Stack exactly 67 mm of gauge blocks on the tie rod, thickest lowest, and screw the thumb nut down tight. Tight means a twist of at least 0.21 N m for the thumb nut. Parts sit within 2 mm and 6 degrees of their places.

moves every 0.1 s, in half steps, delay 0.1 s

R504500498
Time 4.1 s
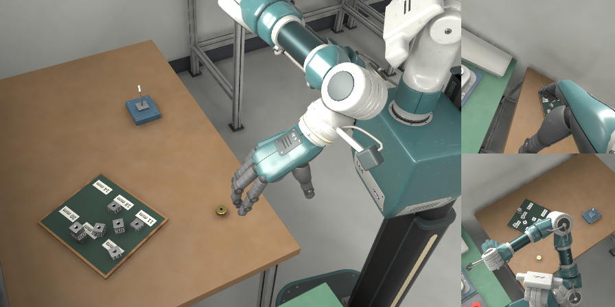C547 R520653365501600501404501474096t515488623i521606624m504606625r487607622l472604602e511608448

hold
Ri501500500r500489501l500498501
Ri502500500m501500500r500458494l502476507
Ri502500500m502500500r502437467l506446496
Rm502500500r503451448l507440468
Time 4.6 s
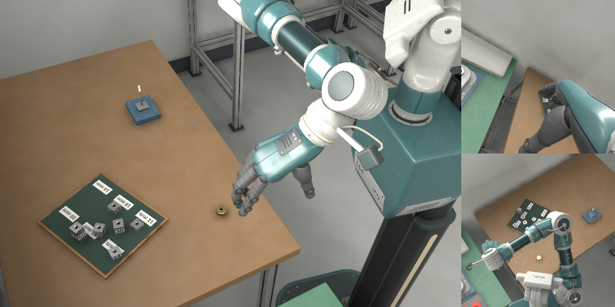C547 R521653365501600501404501473096t515488623i523605624m505606625r487575620l473588608e511608448

Rl505463455
Rl501490466
Rl500500486
R501500499i500498501r500500495l500501494
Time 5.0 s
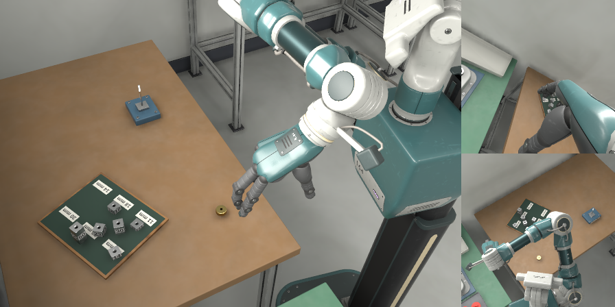C547 R521653365501600501404501474096t515488623i523606624m506606625r490540571l478538564e511608448

R496504502500502500500t500506501i500491501m500494500e503496506
R489512506500508500500t500511501i500486501m500488500e512486514
R472524515500516500500t500512501i501488500m500488500e508490518
R454538523500524500500t500513500i501490500m500488500
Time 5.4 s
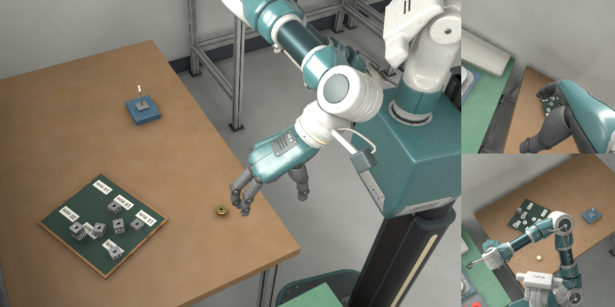C547 R518655366501600501403501477084t515496624i523593626m506597625r490540566l479539560e512607449

R436552531500532500500t500512500i500489500m500488500
R428560537501538501500t500512500i500490500m500488500
R427560539500538503500t500505500i500496500m500495500
R428560537499538501500t500504500i500498500m500496500
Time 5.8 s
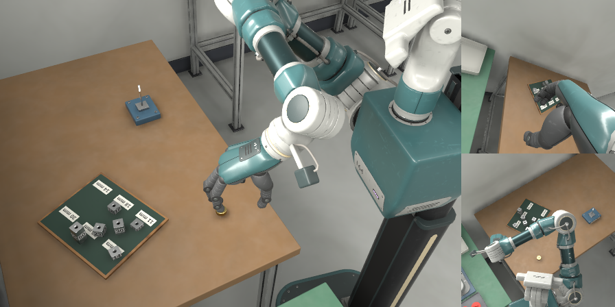C547 R504666374501600501400501501056t515511624i524581626m506583625r490540566l479539560e509610453

R428560537500540500500t500503500i500498500
R425560537501540501500t501513499i499492499m500493499r500501498l500501498
R426562536501538501500t500502500i500498500m500498500r500501500l501500500
R428562537501538501500t500498500i500502500m500501500e480530506
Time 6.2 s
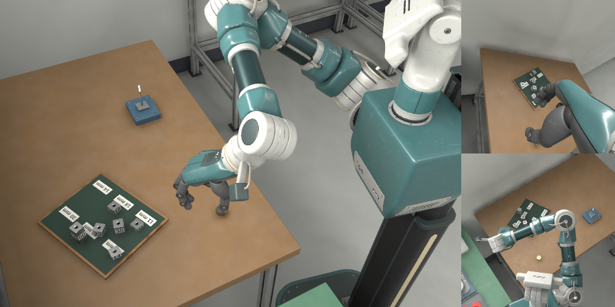C547 R488679382501600500405501530043t516519624i523576625m506578625r490540565l478539559e504616456

R427560539499538501500r500500501l500500501
R427558539499538501500m500501500
R427560539501540501500
R425562537501540501500
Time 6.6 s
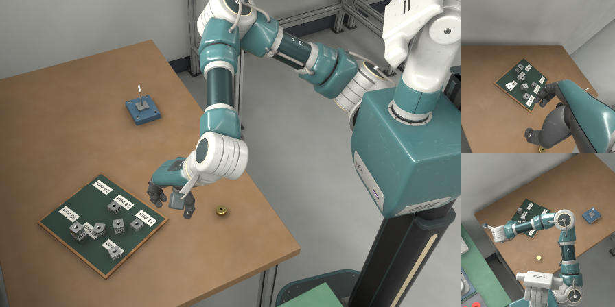C547 R472692390501600500417501555050t515514624i524579625m506580625r490540566l479539560e500624457

R426562536501538501500
R427560539499536501500
R425562540499532501500
R422564540500530503500
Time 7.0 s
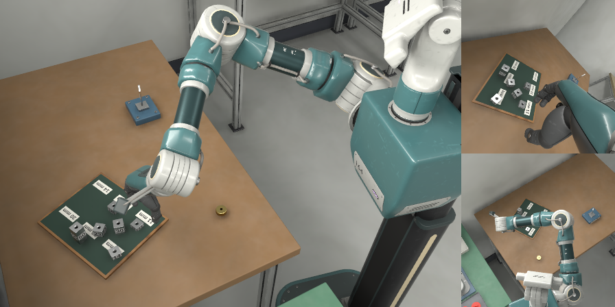C547 R455706399501600500435501576050t515514624i524579625m506580625r490540566l479539560e495633456

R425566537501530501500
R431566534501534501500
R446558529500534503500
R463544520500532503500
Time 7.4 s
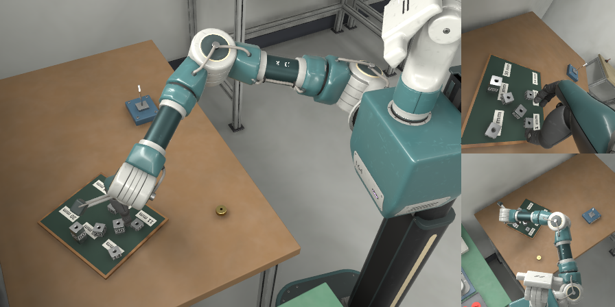C547 R439720407501600500455500589050t515514624i524579625m506580625r490540566l479539560e492644453

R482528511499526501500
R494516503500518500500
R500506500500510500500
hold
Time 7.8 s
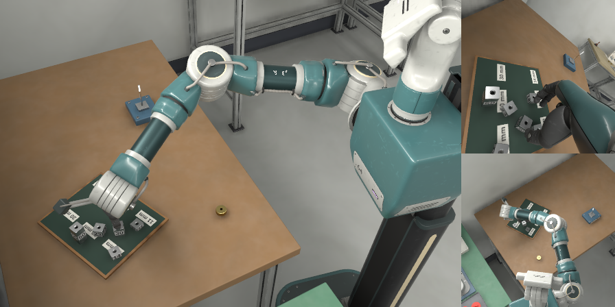C547 R435726409500600500471500596050t515514624i524579625m506580625r490540566l479539560e491651448

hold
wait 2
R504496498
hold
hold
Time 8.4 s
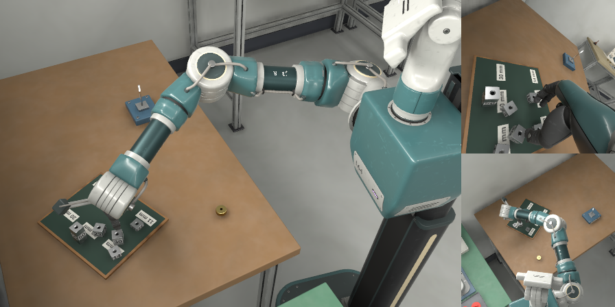C547 R435726409500600500472500596050t515514624i524579625m506580625r490540566l479539560e491652448

hold
R503498497500496500500
R504500496501492501500
R504500496501482501500
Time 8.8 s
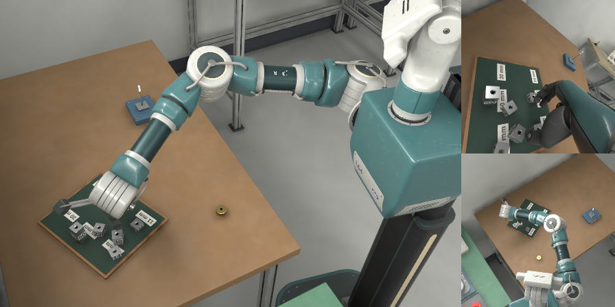C547 R435726409500600500470500595050t515514624i524579625m506580625r490540566l479539560e491652448

R503500494500474500500
R504498493500468500500
R505500491500466500500
R502500491500464500500
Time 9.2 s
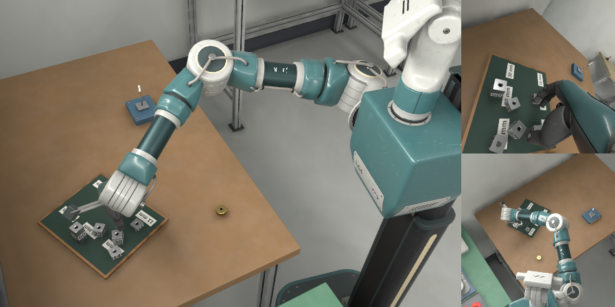C547 R436726408500600501452500588050t515514624i524579625m506580625r490540566l479539560e491650451

R502500491500464500500
R502500491500464500500
R504500493499464501500
R504500493499464501500e502488521
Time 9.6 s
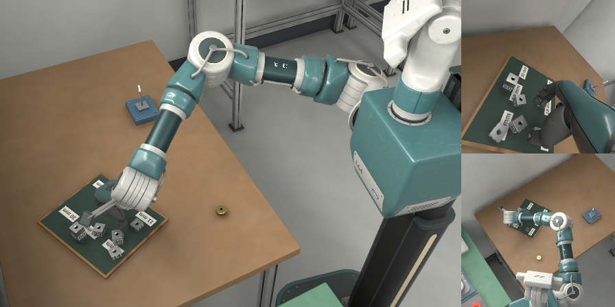C547 R436726406500600500430500572050t515514624i524579625m506580625r490540566l479539560e491648456

R502500491501464501500
R504500490501464501500
R502500491500464500500
R504500493500462500500
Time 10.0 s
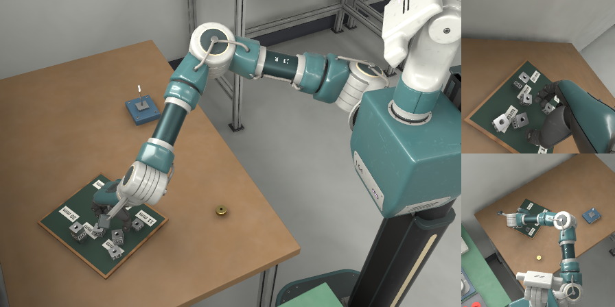C547 R436727404500600501414499550050t515514624i524579625m506580625r490540566l479539560e492645460

R504500493500462500500
R502500491500464500500
R502498491500464500500
R504500490500464500500
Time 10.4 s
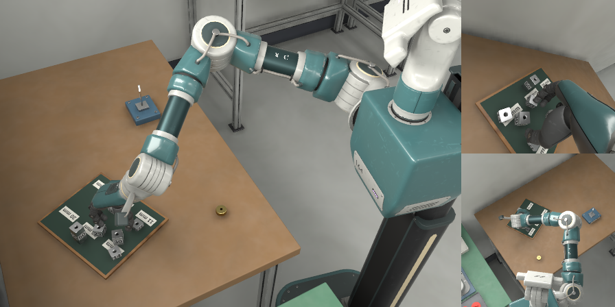C547 R436727403500600501403500525050t515514624i524579625m506580625r490540566l479539560e493645466

R504500493499464501500
R504500493499464501500
R504500493500464500500
R502500491500468500500
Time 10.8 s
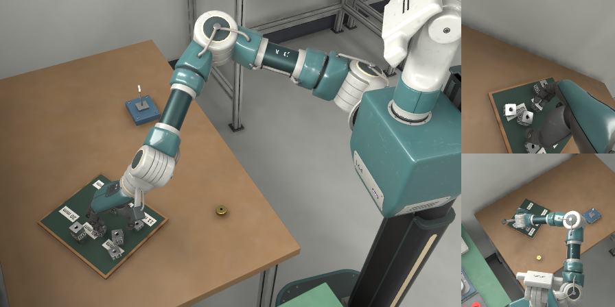C547 R436727402500600500400500498050t515514624i524579625m506580625r490540566l479539560e493645472

R502500491500472500500
R503500494500478500500
R503500497500486500500
hold
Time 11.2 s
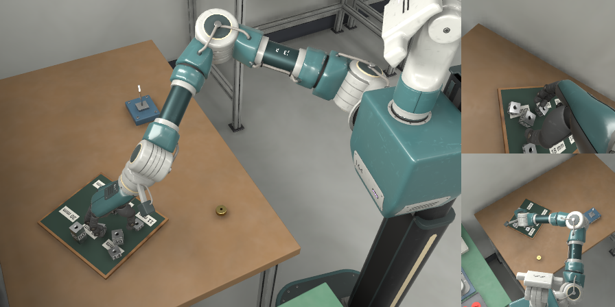C547 R436727400500600501402500479050t515514624i524579625m506580625r490540566l479539560e494646475

hold
R504510498t500503500i500497500m500497500
R503520500t500509500i500492500m500492500
R503526500t500512500i500488500m500488500
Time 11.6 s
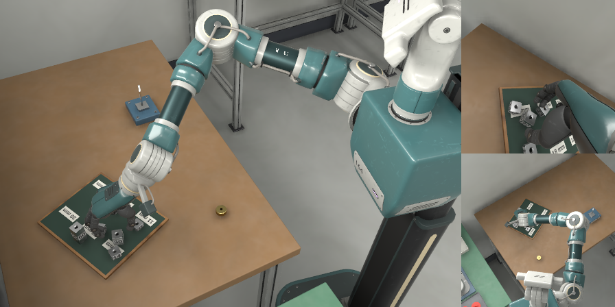C547 R436729400500600501402500478047t515516624i524578625m506578625r490540566l479539560e494646475

R501524499499500501500t500511500i500488500m500488500
R503518497t500510500m500490500
R503512500t500503500i500494500m500495500
Rt500499500i500499500m500499500
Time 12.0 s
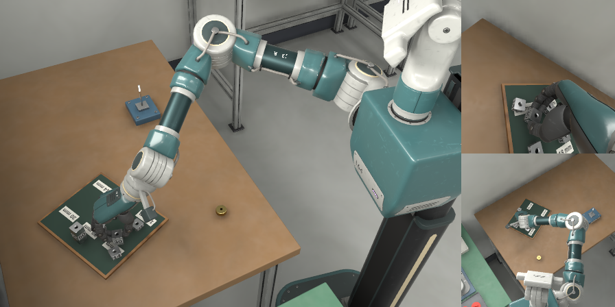C547 R436733400500600500402500478022t515528625i524565626m506564626r490540566l479539560e493649475

R503502500t500506498i500497499m500497498r500500499l500500499
Rt501513496i499494498m500495497r500500497l501500497
Rt501517495i499492497m500493497
Rr500500497l501500497
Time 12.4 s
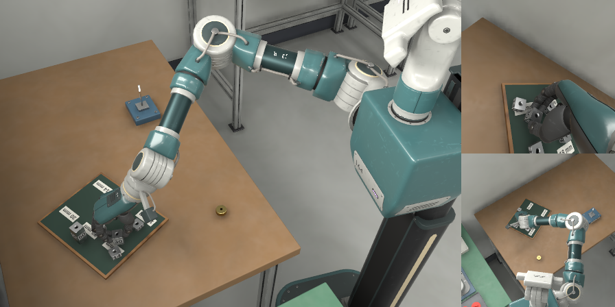C547 R436734400500600500402500478020t515529624i524564625m506564625r490540564l479539558e493650475

R501496499i499492498m500492498r500500497
R501486499l500500498
R506474503t502516495r500500497l500500498e504482504
R521462522500502500500
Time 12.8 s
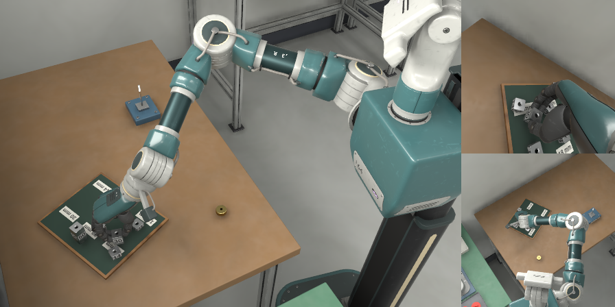C547 R436733401500600500402500478019t515529624i524563625m507563625r490540561l479539555e493649475

R536456544500506500500r500500497l500501498
R551460566500506500500
R560466580500506500500e539502593
R563472585m499492496r499501498l500501498e548512601
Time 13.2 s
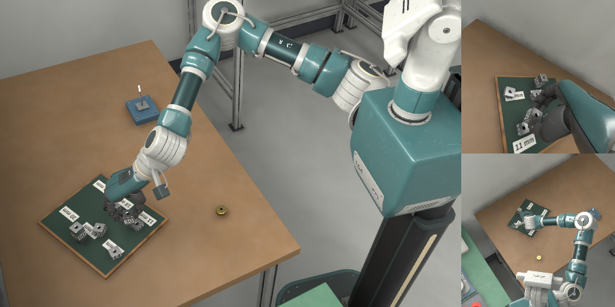C547 R444725411499600500402499481019t516529624i524563625m507563625r491540558l479540553e498643485

R563476585501504499500
R564478584501504499500
R564480584501506499500r500502499e568532592
R563480585501506499500
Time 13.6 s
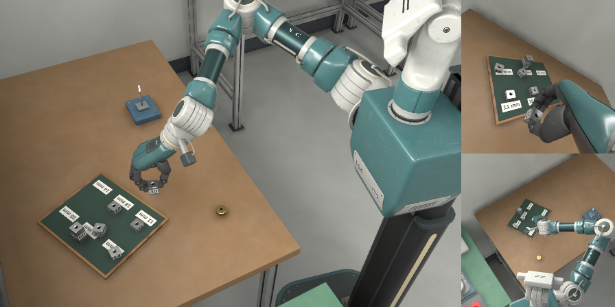C547 R457719430499600500401499485019t516529624i524563625m506563625r490541556l478541551e510645506

R563480588501506499500
R565478586500506500500
R565480586
R563480585501504499500
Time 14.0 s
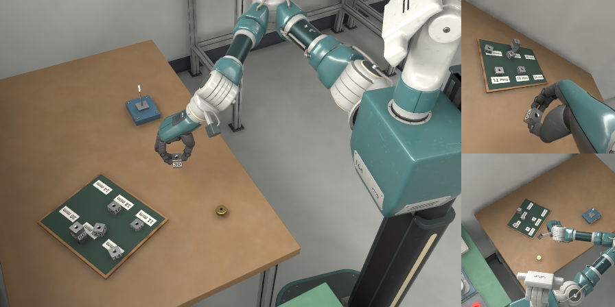C547 R470715448499600499401499489019t516529624i524563625m506563625r490543556l478541551e528654524

R563478585501506499500
R563478585501506499500
R565480586501506499500
R565480586501506499500e629592513
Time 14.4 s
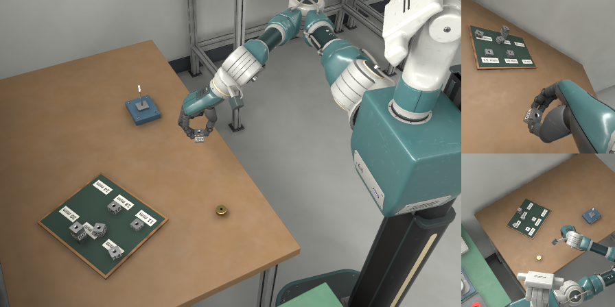C547 R483711467499600499400499493019t516529624i524563625m506563625r490543556l478541551e553667536

R565480586501506499500
R563480585501504499500
R563480588501504499500
R563480588501504499500e603560470
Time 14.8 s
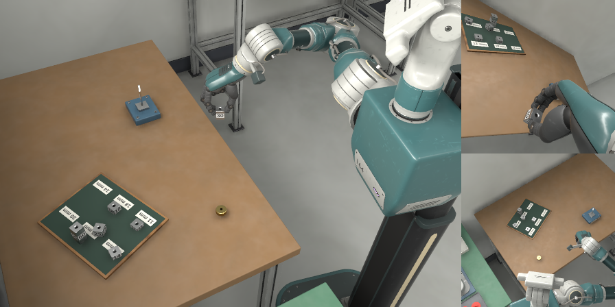C547 R497707485499600500400499497019t516529624i524563625m506563625r490543556l478541551e579685537

R563484588501504499500e593556463
R559488581501504499500e581548463
R551494571501506499500
R536502549501506499500
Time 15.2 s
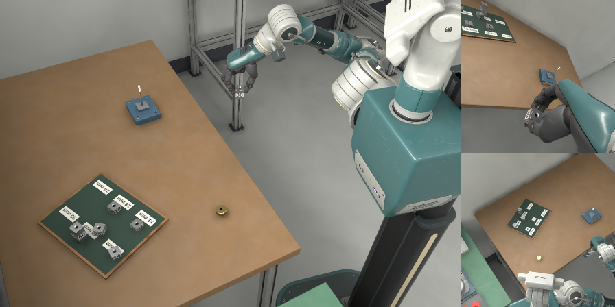C547 R509704503499600500400499500019t516529624i524563625m506563625r490543556l478541551e598697529

R521508527501504499500
R506506511
R500502503500502500500
hold
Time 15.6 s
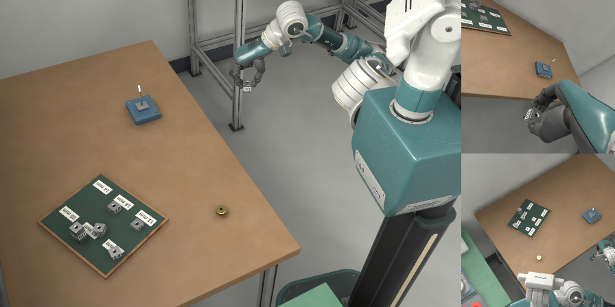C547 R513705509500600500400500503019t516529624i524563625m506563625r490543556l478541551e606699525

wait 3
Ri498491497m500493497
R497500497
hold
hold
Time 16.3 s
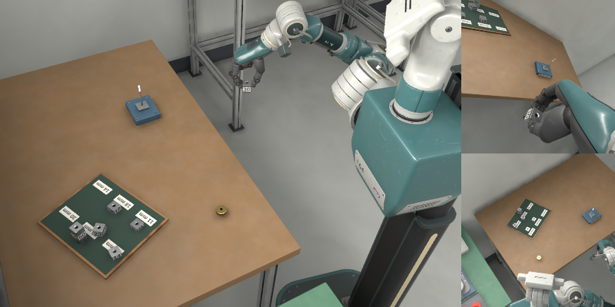C547 R513705509500600500400500503019t516529624i523563625m507563625r490543556l478541551e606699525

hold
B500499501
B500494506
R500498497 B501487512
B502480519
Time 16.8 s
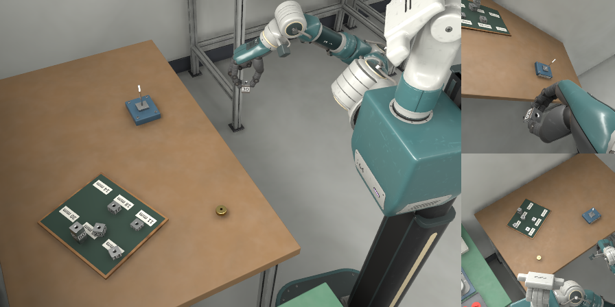C547 R512705509500600500400500502019t516529624i523563625m507563625r490543556l478541551e605699526

B503474524
B503469530
B504464535
B505459539
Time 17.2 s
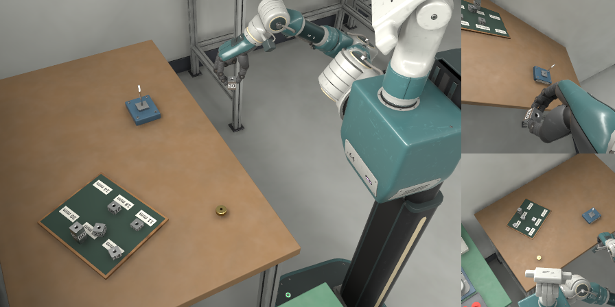C547 R501705513500600500400500495019t516529624i523563625m507563625r490543556l478541551e594699536

B505456542
B506453545
B506451547
B506450548
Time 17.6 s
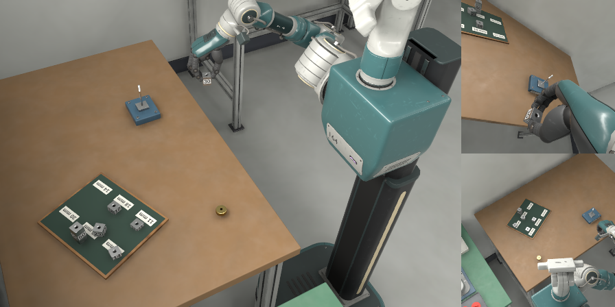C547 R482705517500600500402500482019t516529624i523563625m507563625r490543556l478541551e572699551

B506451548
B506451547
B506453545
B505455542
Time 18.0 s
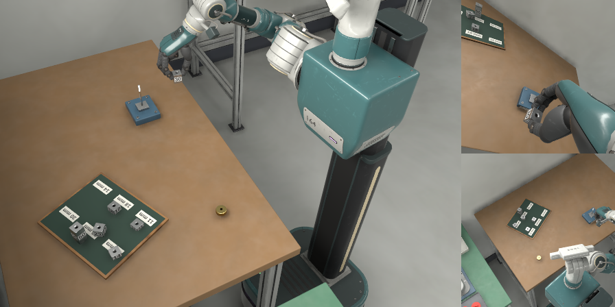C547 R460705519500600500405500468019t516529624i523563625m507563625r490543556l478541551e545699566

B505459539
B504463536
B503468531
B502474525
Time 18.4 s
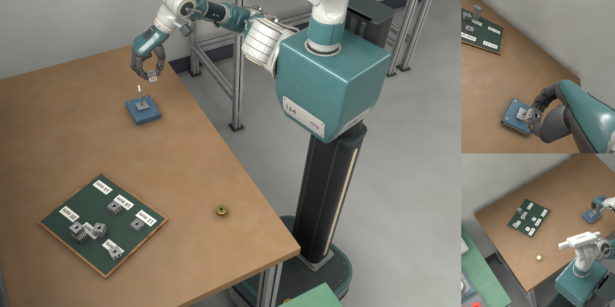C547 R443705518500600500410500457019t516529624i523563625m507563625r490543556l478541551e520699575

B502480519
B502486514
B501492508
hold
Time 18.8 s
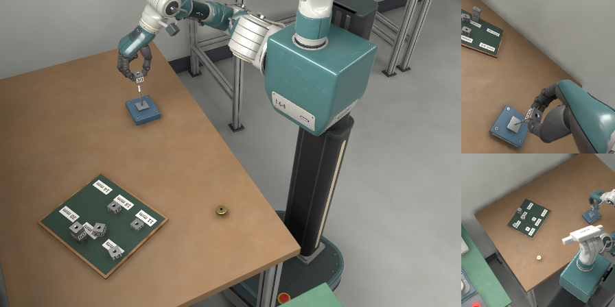C547 R435705517500600500412500453019t516529624i523563625m507563625r490543556l478541551e507699578

hold
hold
hold
hold
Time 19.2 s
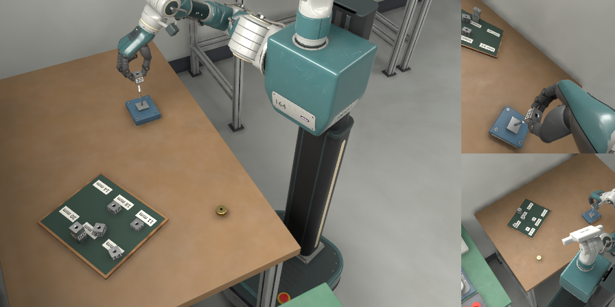C547 R435705517500600500412500453019t516529624i523563625m507563625r490543556l478541551e507699578

hold
hold
Rt501515496
R500504500
R499508501500498500500
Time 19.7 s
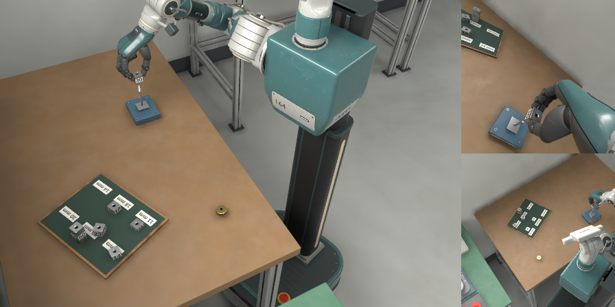C547 R435705517500600500412500453019t516529624i523563625m507563625r490543556l478541551e507699578

R499510501
R500510500500498503500
R500510500
R501508499
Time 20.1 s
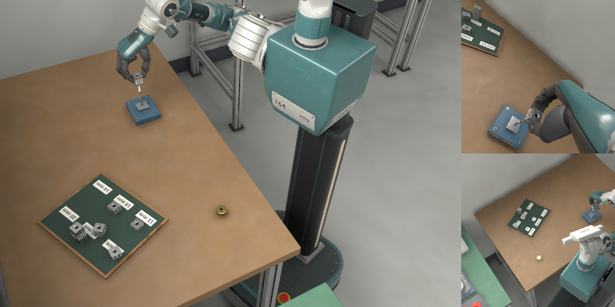C547 R434707518499600500413499452019t515529624i523563625m507563625r490543556l478541551e509700578

R501510499
R501510499e510492504
R501510499e513486507
R501508499e512482508
